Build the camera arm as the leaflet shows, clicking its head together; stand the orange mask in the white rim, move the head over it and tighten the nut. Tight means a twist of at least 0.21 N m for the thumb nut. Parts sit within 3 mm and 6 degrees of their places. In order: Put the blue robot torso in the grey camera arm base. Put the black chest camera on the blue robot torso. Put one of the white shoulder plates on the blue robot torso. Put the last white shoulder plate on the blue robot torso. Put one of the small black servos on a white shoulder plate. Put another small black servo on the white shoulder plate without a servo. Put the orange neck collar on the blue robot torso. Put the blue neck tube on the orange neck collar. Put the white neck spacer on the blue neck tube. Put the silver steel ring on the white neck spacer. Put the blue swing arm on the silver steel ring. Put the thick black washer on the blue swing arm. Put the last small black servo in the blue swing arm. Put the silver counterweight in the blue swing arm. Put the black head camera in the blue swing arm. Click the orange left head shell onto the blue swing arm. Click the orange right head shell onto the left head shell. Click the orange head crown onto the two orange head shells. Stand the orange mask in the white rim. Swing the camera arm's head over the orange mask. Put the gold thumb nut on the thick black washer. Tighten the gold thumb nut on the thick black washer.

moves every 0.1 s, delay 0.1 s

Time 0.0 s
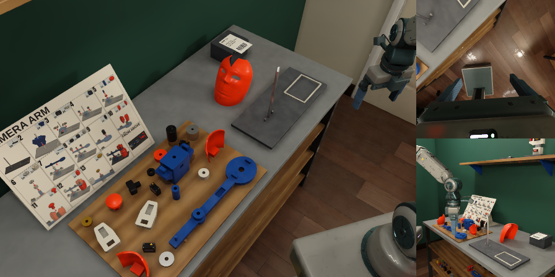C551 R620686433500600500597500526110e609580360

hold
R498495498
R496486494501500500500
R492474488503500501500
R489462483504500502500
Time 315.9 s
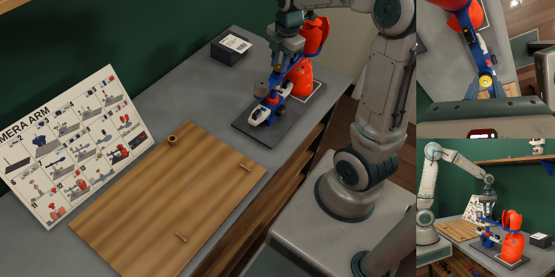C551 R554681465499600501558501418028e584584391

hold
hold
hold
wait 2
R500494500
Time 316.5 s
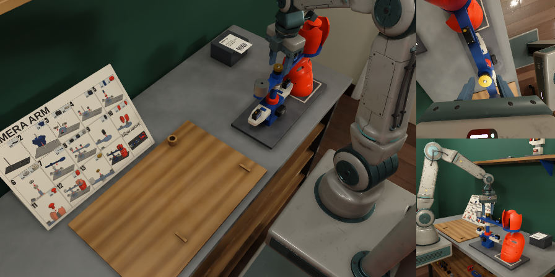C551 R554681465499600501558501418048e585584391

R500484500
R502471495
R506460486
R511456474
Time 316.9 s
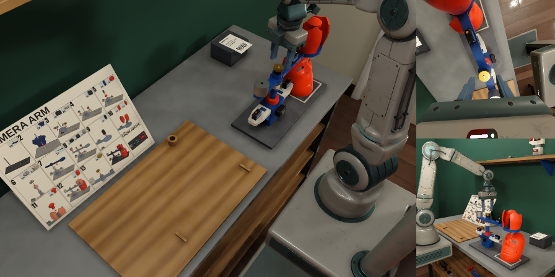C551 R555673463499600501558501418048e586584388

R516458464
R518463459e523499454
R518465459e521502455
R515471465499500500500
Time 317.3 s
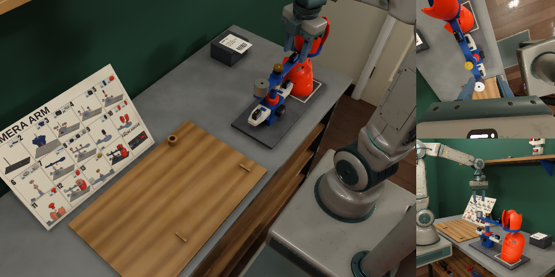C551 R561656449499600501558502418048e596582372

R511479474
R507488485
R503494494
hold
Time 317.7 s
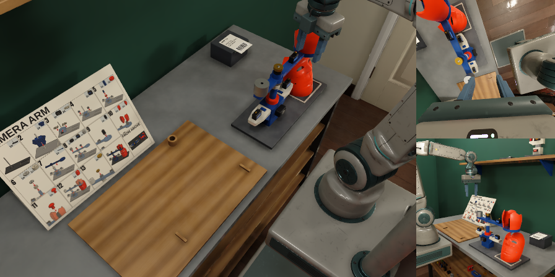C551 R565648440499600501558501418048e601584360

R500500500
hold
hold
hold
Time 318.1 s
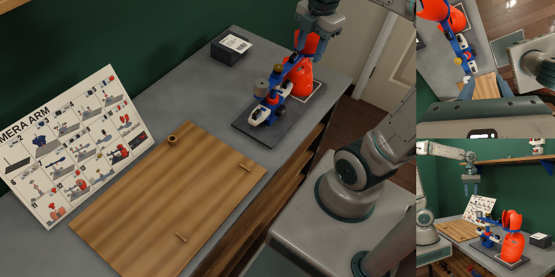C551 R565648439499600500558501418048e601584359

hold
hold
hold
hold
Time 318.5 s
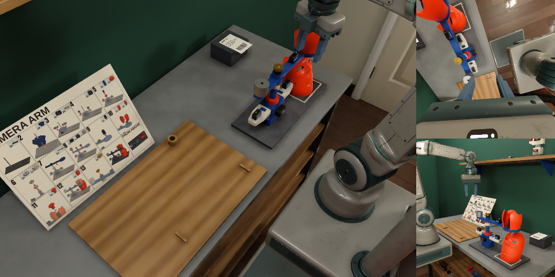C551 R565648439499600500558501418048e601584359

done
